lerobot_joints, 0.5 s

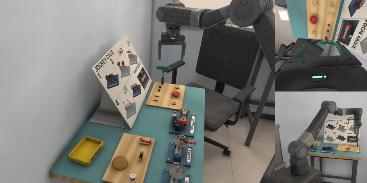R joints 6 56 38 0 86 46, 736 -138 180, -1 0 -100, 79 62 -1, 100. Torso joints 424. Base. Camera 152 750 635, 57 -63 -53, -74 -68 1
{"j1.pos": 6.1, "j2.pos": 56.5, "j3.pos": 38.1, "j4.pos": -0.1, "j5.pos": 85.7, "j6.pos": 45.7, "grip.pos": 91, "t1.pos": 423.6, "forward.pos": 0.0, "left.pos": 0.0, "turn_left.pos": 0.0}

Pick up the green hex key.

{"j1.pos": 6.4, "j2.pos": 65.9, "j3.pos": 21.7, "j4.pos": -0.2, "j5.pos": 92.8, "j6.pos": 55.8, "grip.pos": 91, "t1.pos": 423.6, "forward.pos": 0.1, "left.pos": 0.0, "turn_left.pos": 0.0}
